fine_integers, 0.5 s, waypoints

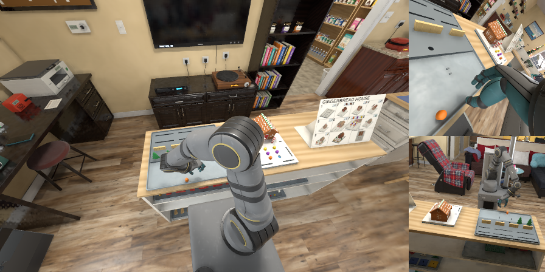R 331 133 920, -2 0 -100, 33 -94 -1, 28, tips 12 19 105, 20 60 106, 6 60 105. Base. Camera 16 146 1554, 64 -11 -76, -17 -98 0
33101,13288,91980,-30900,-5211,360,2813,1230,1914,10452,2045,5980,10563,559,5993,10509,0,0,0

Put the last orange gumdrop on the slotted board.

32094,18723,90200,-31196,-4068,2,2781,1256,1965,10457,2043,5985,10561,557,5977,10505,-2,-5,0
